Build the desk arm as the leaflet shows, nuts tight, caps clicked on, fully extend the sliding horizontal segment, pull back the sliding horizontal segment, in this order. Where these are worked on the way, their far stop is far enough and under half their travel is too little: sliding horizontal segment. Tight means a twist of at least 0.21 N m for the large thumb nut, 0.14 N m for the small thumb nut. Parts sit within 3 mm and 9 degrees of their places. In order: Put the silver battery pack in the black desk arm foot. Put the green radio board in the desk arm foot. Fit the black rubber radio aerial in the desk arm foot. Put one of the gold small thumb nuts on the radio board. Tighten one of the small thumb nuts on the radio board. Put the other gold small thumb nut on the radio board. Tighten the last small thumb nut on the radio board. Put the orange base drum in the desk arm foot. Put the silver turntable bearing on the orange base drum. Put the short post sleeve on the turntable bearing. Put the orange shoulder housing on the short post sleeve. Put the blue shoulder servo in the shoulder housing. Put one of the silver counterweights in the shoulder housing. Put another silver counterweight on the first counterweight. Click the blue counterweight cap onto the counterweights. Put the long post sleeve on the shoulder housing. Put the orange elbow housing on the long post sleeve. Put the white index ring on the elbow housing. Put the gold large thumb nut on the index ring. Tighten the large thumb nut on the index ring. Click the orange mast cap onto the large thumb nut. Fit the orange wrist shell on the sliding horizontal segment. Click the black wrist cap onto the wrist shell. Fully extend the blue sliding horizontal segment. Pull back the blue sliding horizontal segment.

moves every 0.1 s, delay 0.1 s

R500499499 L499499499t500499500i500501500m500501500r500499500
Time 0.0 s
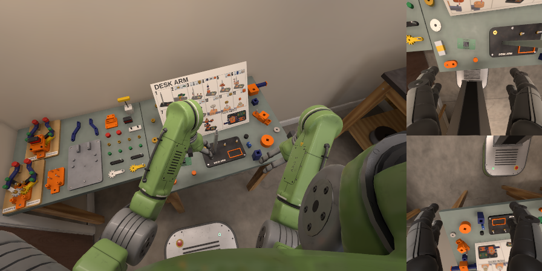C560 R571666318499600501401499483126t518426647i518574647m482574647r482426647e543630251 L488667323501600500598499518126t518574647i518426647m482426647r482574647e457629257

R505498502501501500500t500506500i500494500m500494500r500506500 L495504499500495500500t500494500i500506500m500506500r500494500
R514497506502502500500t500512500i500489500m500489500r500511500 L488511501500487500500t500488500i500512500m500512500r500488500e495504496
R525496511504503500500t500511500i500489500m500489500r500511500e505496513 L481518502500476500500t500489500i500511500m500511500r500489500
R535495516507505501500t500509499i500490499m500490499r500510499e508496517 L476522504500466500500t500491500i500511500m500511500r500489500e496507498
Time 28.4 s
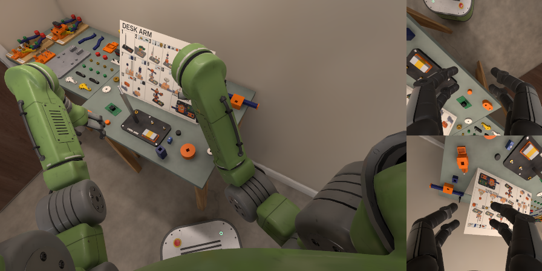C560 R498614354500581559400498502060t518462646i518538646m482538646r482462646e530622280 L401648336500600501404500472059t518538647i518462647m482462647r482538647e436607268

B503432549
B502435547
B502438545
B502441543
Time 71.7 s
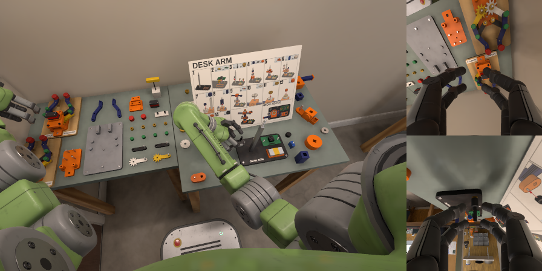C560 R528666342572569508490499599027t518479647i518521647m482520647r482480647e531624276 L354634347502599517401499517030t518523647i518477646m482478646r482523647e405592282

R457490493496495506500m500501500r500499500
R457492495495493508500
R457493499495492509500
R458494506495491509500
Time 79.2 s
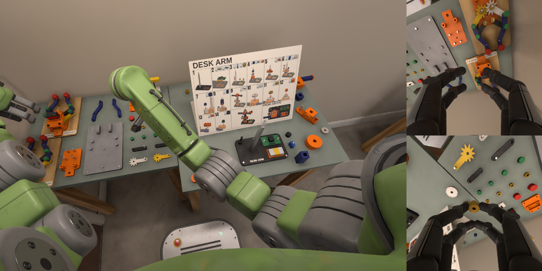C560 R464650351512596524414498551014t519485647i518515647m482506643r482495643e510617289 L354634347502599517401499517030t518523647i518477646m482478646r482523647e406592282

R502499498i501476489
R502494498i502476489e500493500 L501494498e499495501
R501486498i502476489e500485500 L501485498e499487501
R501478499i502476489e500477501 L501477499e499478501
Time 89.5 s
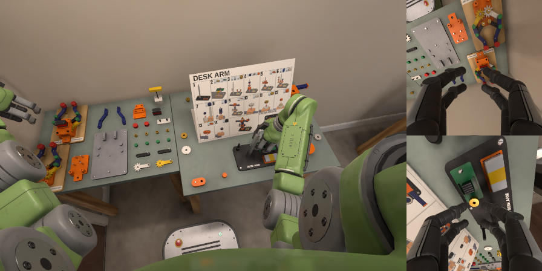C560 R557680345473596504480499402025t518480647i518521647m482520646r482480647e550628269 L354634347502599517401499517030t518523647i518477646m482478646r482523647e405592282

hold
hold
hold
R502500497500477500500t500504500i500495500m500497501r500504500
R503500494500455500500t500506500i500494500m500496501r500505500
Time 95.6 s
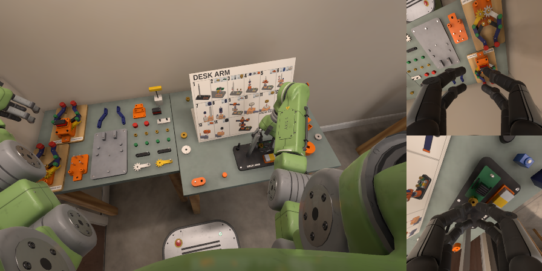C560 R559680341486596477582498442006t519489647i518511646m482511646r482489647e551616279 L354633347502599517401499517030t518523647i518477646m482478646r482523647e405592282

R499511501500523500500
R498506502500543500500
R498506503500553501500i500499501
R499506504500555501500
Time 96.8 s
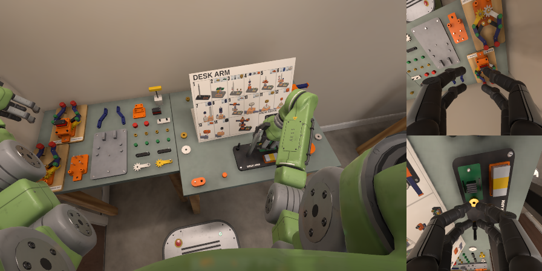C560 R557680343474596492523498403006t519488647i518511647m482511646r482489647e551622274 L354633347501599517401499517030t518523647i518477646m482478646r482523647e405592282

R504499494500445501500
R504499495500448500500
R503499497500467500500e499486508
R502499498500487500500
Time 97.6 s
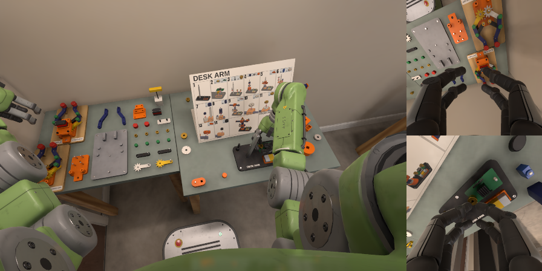C560 R559680341487596476585498447006t519489647i518510647m482511646r482489647e551616280 L354634347502599517401499517030t518523647i518477646m482478646r482523647e405593282

R500509501501503500500
R499517502501509500500
R498515502501525500500
R498509501500542500500t500499500
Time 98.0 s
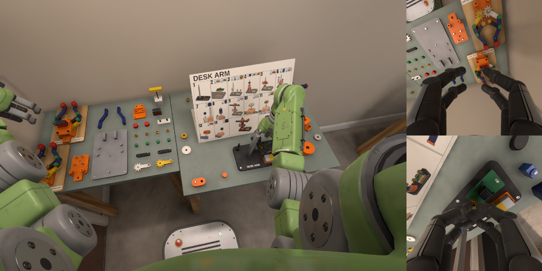C560 R559683343484597480575499434006t518490646i518512647m482511646r482489647e552619280 L354635347502599517401499517030t518523647i518477646m482478646r482523647e405593283

R498509503499552501500i500499500
R498509505499555502500
R499509505500555501500
R500507504500551501500t500498501
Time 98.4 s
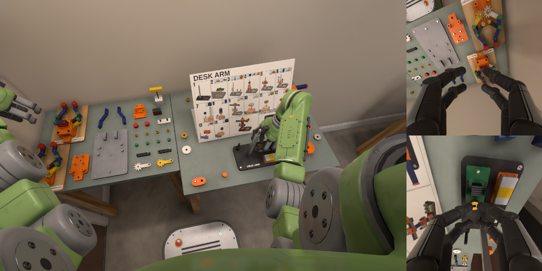C560 R558684346475597496510499401007t518490646i518513646m482511646r482489647e551626274 L354635348502599517401499517030t518523647i518477646m482478646r482523647e405593283

R499500502500531502500t500498501i500497501
R499493501500505502500t500501500i500497500m500496499r500504499
R500492499500477501500t500505498i500493497m500491496r500509496
R502494496500457501500t500499500i500498499m500501500r500499500
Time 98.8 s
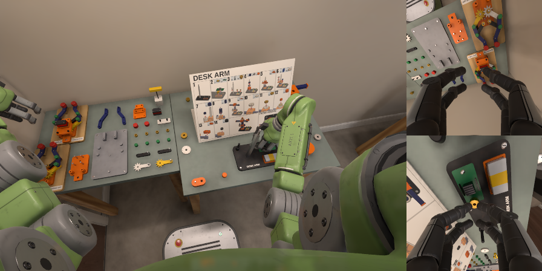C560 R557682346474596500496499400003t518491646i518510646m482507645r482493645e550627271 L354634347502599517401499517030t518523647i518477646m482478646r482523647e405592282

R502498492500448501500t500498501i500501501
R503499492500446500500
R504499493500446500500
R504501495500449500500
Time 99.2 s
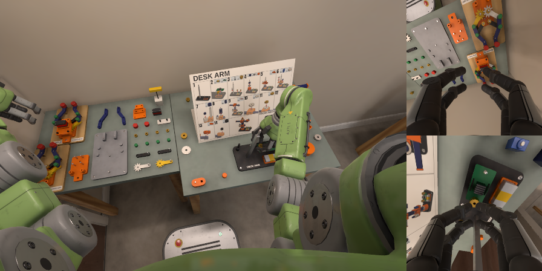C560 R558681342481596481565498424006t518489647i518511647m482511646r482489646e551620278 L354634347502599517401499517030t518523647i518477646m482478646r482523647e405593282

R502507497500469500500
R501514499500495500500e500502503
R499512501500523500500e501507497
R498509502500543500500
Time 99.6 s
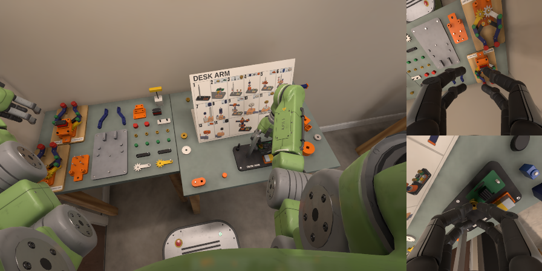C560 R559683343484597479576499435006t517490646i518512646m482511646r482489646e552618280 L354634347502598517401499517030t518523647i518477646m482478646r482523647e406592283

R498509503500553501500
R499509504499556501500t501498501i500498501
R500509505499556501500
R500507505500551502500t502497501i500497501
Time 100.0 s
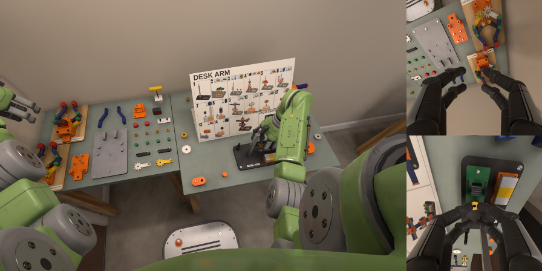C560 R558683346475597496510499401007t518490646i518513646m482511646r482489646e551625274 L354634348502599517401499517030t518523647i518477646m482478646r482523647e405592283

R500500502500531502500i500496501
R500492500500506502500i500495501
R500492498500478501500
R502495495500458501500t499501500
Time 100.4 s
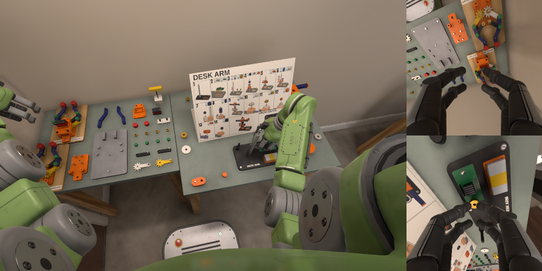C560 R557681345473596499496498400006t519488647i518510647m482511646r482489646e550625271 L354634347502599517401499517030t518523647i518477646m482478646r482523647e405592282

R502498492500448501500i500500499
R503498493501445501500i500502499
R503499494501445500500
R504501495500449500500
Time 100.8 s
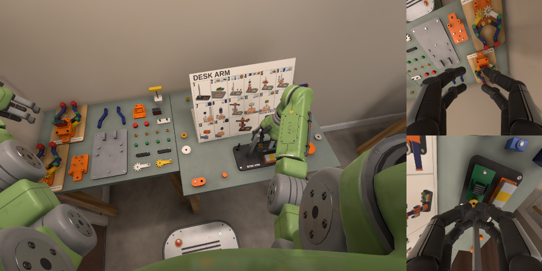C560 R558680342480596482565499424005t518489647i518510646m482511646r482489646e551618278 L354634347501599517401499517030t518523647i518477646m482478646r482523647e405592282

R503508497500470500500
R501514499500495500500
R499511501500523500500
R498508502500543500500
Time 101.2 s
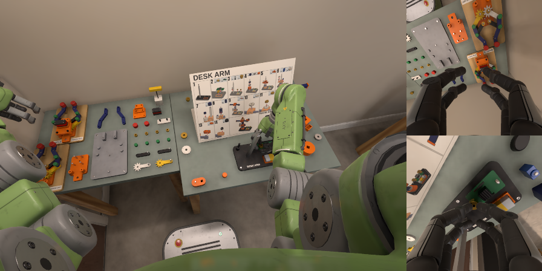C560 R559683343484596479576499435006t518490646i518512646m482511646r482489646e552619280 L354634347502599517401499517030t518523647i518477646m482478646r482523647e406592282

R498508504499553500500i500499501e500515486
R499508505499555501500i500498501
R500508505499556501500t501497501
R500507505500552501500t502497501i500497501
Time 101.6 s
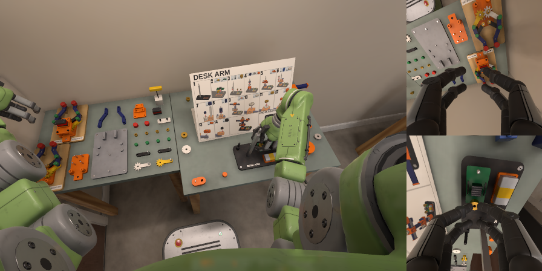C560 R558683346474597496510499401007t518490646i518513646m482511646r482489646e551624274 L354634348502599517401499517030t518523647i518477646m482478646r482523647e405592283

R500500503500531501500t502497501i500496501
R499493501500505502500t501498501
R499492498500478502500i500496500
R501494495501458501500t499501500i500495499
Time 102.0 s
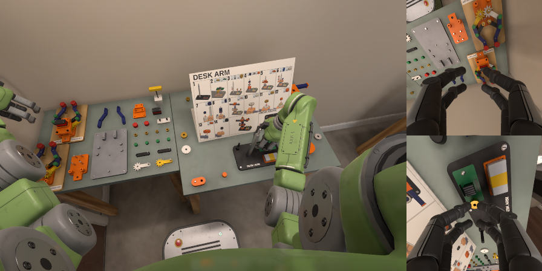C560 R557681345473596499496498400007t520488647i518511648m482511646r482489646e550625271 L354634347502599517401499517030t518523647i518477646m482478646r482523647e405592282

R502498493500448500500i500499499
R503498493500446500500i500501499
R503498494500445500500
R504500495500449501500
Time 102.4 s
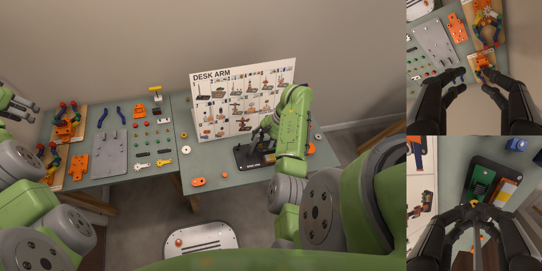C560 R558680342481596481565498424005t519489647i518510646m482511646r482489646e551618278 L354633347501599517401499517030t518523647i518477646m482478646r482523647e405592282

R503508497500470501500i500501500
R501515499500495500500
R499513501500523500500
R498509501500543500500
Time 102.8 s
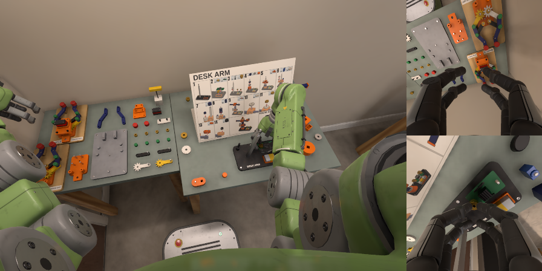C560 R559683343484596479575499434007t518490646i518512646m482511646r482489646e552618280 L354634347502599517401499517030t518523647i518477646m482478646r482523647e405592282

R498508503500553500500e500516485
R498508504499555501500i500498501
R499508504499555501500t501498501
R499506504500552502500i500496501
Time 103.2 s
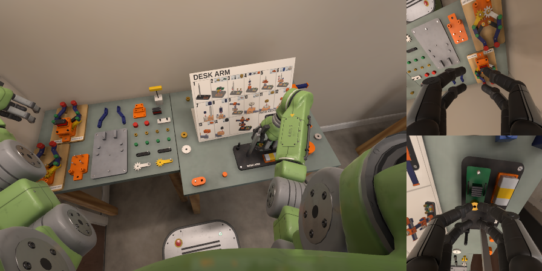C560 R558682346475597496511499401007t518490646i518513646m482511646r482489646e551624274 L354633347502599517401499517030t518523647i518477646m482478646r482523647e405592283

R499499502500531502500
R499493500500506502500t501498501i500495501
R500492499500478501500
R501495496501458500500i500496499
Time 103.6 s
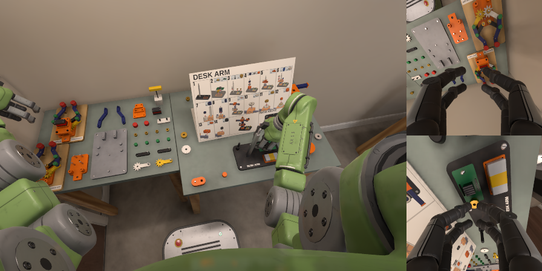C560 R557680345473596499496498400006t519488647i518510648m482511646r482489646e550624271 L354633347502599517401499517030t518523647i518477646m482478646r482523647e405592282

R502498493500448501500t499501499i500499499
R503499492500445501500i500501499
R505498494500445500500i500502500
R505499495500449500500
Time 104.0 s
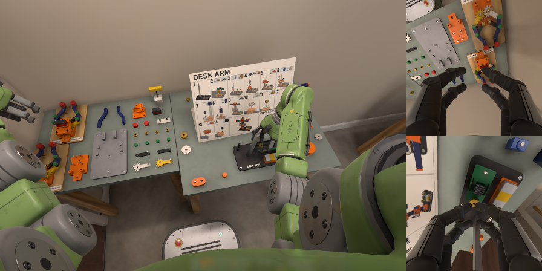C560 R558680342480596481566499424004t518489646i518510646m482511646r482489646e551617278 L354633347501599517401499517030t518523647i518477646m482478646r482523647e405592282

R503499497500467500500
R501500498500486500500
Rt500500501
hold
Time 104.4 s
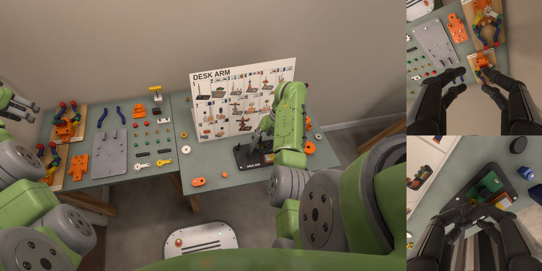C560 R559680341487596476585498447005t518489646i518510647m482511646r482489646e551615280 L354633347502599517401499517030t518523647i518477646m482478646r482523647e405592282

hold
hold
R500507499500503501500
R500513499500510501500
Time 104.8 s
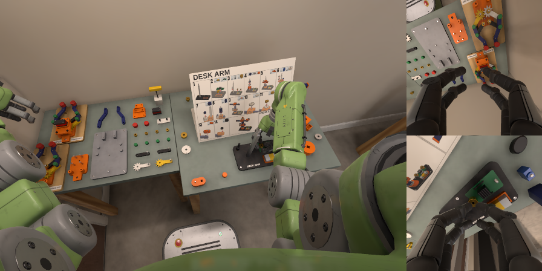C560 R559681342486596476584499446005t518489647i518510647m482511646r482489646e551615280 L354633347502599517401499517030t518523647i518477646m482478646r482523647e405592282

R499511500500527500500
R498507501500543500500
R498507503500552500500t501499500e500516485 Le500499501
R499507504499554501500
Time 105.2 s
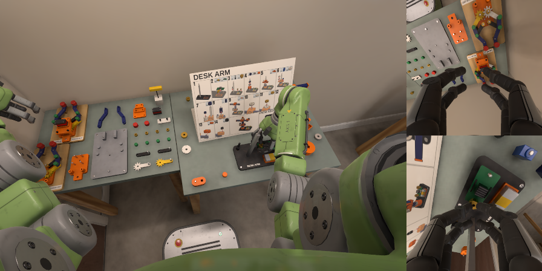C560 R558682344477596487546499411006t518490646i518512646m482511646r482489646e552621277 L354633347502599517401499517030t518523647i518477646m482478646r482523647e405592283

R500506504499555501500
R500505504500551501500t501498500
R500498502500531501500
R499491500500506501500t501497501
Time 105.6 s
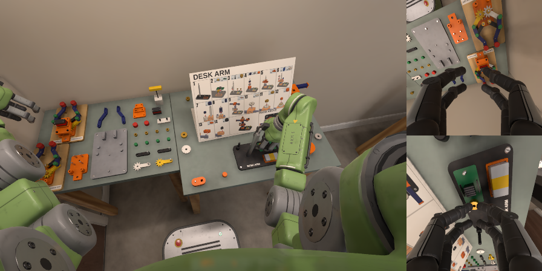C560 R557682346473596503484499401007t519489646i518511647m482511646r482489646e550626270 L354633347502599517401499517030t518523647i518477646m482478646r482523647e405591283

R499491498500477501500t500499501i500499500
R500495495500457500500t500500501
R502498493500448500500t500501500
R503499493500446500500
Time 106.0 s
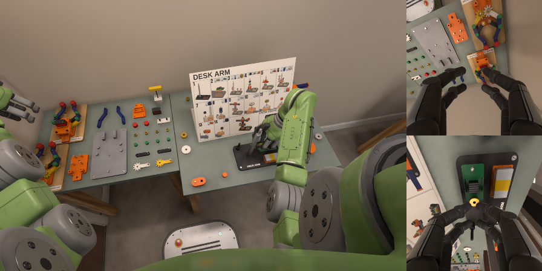C560 R557679343475596490532499405007t519488647i518511647m482511646r482489646e551621274 L354633347502599517401499517030t518523647i518477646m482478646r482523647e405591282

R504500494500445500500
R504501495500449500500
R503507497500470500500
R501513498500495500500
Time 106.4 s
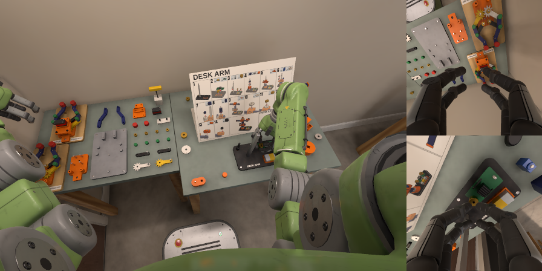C560 R559680341486596477582499443006t519489647i518511647m482511646r482489646e551615279 L354633347502599517401499517030t518523647i518477646m482478646r482523647e405591282

R499511500500523500500
R498507502500543500500
R498507503500553501500e501515486
R499507505500555501500
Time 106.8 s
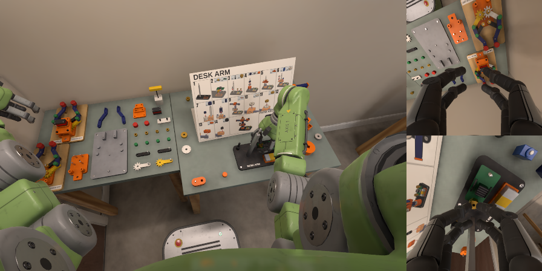C560 R558682344477597487547499412006t518489646i518512646m482511646r482489646e552620277 L354633347502598517401499517030t518523647i518477646m482478646r482523647e405591283

R499507505499555501500
R499505505499552501500
R499498502500532502500i500498501
R500491499500506502500t500499501
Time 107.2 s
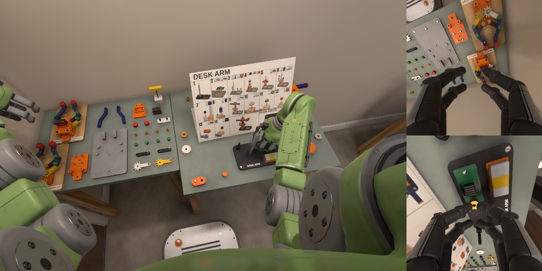C560 R557681346474596503484499401006t519489646i518512647m482511646r482489646e550625270 L354633347502599517401499517030t518523647i518477646m482478646r482523647e405591283

R501490497500477501500
R502494494500457500500
R502499493500448500500
R503500493500446501500
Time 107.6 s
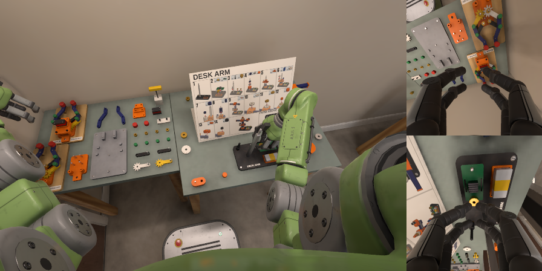C560 R557679343475596490532498405006t519489647i518510647m482511646r482489646e551620274 L354633347502599517401499517030t518523647i518477646m482478646r482523647e405591282

R504499494500445501500
R505500496500449500500
R503507498500470500500
R501514500500496500500
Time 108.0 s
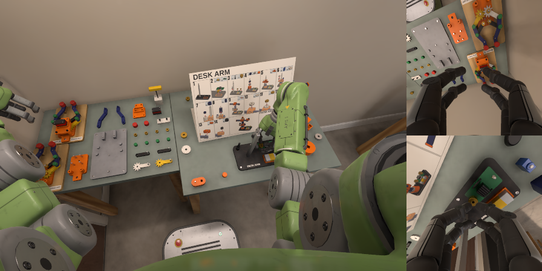C560 R559680341486596477583499444006t519489647i518510647m482511646r482489646e551615280 L354633347502599517401499517030t518523647i518477646m482478646r482523647e405591282

R498512500500523500500
R498507502501543500500
R498507503500553501500
R498506504499555501500t501499500
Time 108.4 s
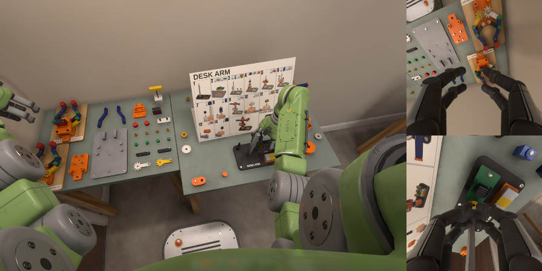C560 R558682344477596487546499411006t518490647i518511646m482511646r482489646e552620277 L354633347502598517401499517030t518523647i518477646m482478646r482523647e405591283

R499507505499555501500
R500505504500552501500e495511480
R501498502500531501500i500499500e497503487
R501491500500506501500
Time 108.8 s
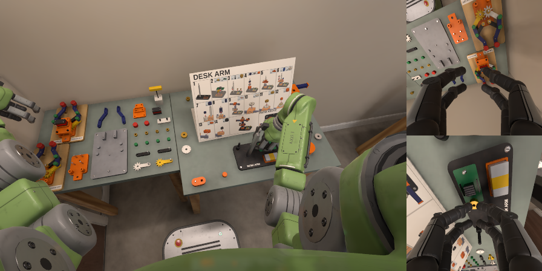C560 R557682346474596503484498401006t519489646i518511647m482511646r482489646e550625270 L354634347502599517401499517030t518523647i518477646m482478646r482523647e405592283

R501491498500478501500
R501494495500458501500
R502498493500448501500
R503498494501445501500
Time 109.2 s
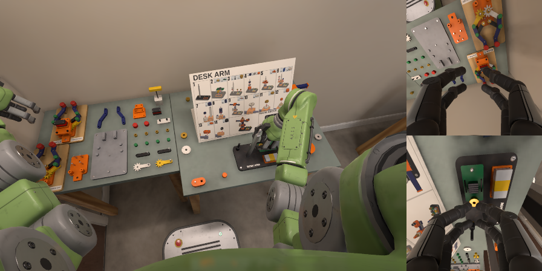C560 R557680343475596490532498405006t519489647i518511646m482511646r482489646e551620274 L354634347501599517401499517030t518523647i518477646m482478646r482523647e405592282

R503499494501445500500
R504501495500449500500
R503508497500470500500
R501514499500495500500
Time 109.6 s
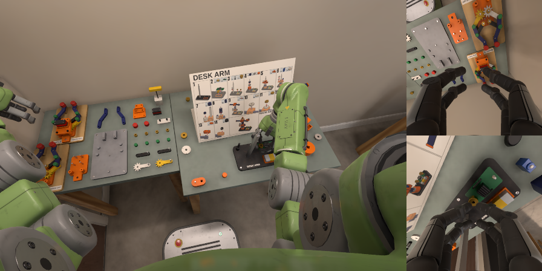C560 R559681341485596477583499444006t519489647i518511646m482511646r482489646e551615279 L354634347502599517401499517030t518523647i518477646m482478646r482523647e405592282

R499512500500523500500
R498506501500543500500
R498506503500553500500t500499501
R499506504499555501500
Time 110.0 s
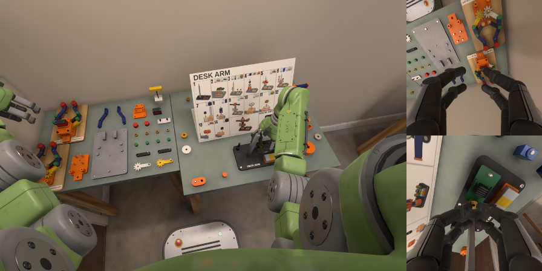C560 R558683344477596487547499412006t518490646i518512646m482511646r482489646e552621277 L354634347502599517401499517030t518523647i518477646m482478646r482523647e405592283

R500506505499556501500i500499501e497514481
R500505505500552501500
R501498502500531501500t501498501i500498501
R501491500500505501500
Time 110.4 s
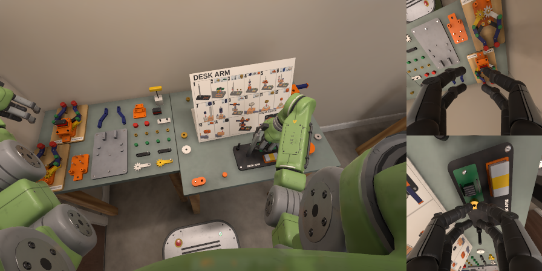C560 R557682346473596503484499401006t518489647i518512647m482511646r482489646e550625270 L354634347502599517401499517030t518523647i518477646m482478646r482523647e405592283

R501490498500478501500
R501494495500458500500
R502498492500448500500
R502499492500446500500
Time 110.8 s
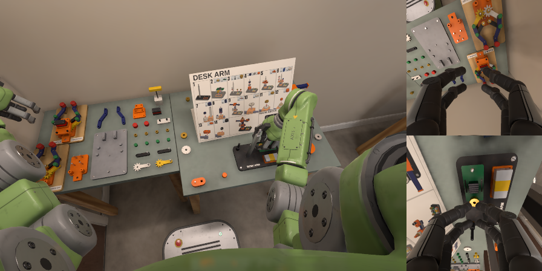C560 R557680343475596490532499405006t519489647i518510647m482511646r482489646e551620274 L354634347501599517401499517030t518523647i518477646m482478646r482523647e405592282

R503499494500445501500
R504499495500449500500
R504499497500467500500
R502499498500487500500
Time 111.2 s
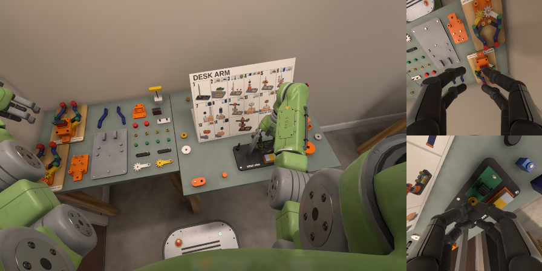C560 R559680341486596477583499445006t519489647i518510647m482511646r482489646e551614279 L354634347502599517401499517030t518523647i518477646m482478646r482523647e405592282

hold
R500500499500500500500
hold
hold
